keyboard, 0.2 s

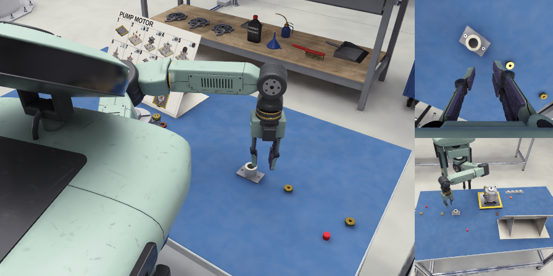R 149 695 809, -1 100 0, 100 1 -1, 34. Base. Camera 796, 0 61 79, 100 0 0

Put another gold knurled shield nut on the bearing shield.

> d39 f18 s6 q1 z4
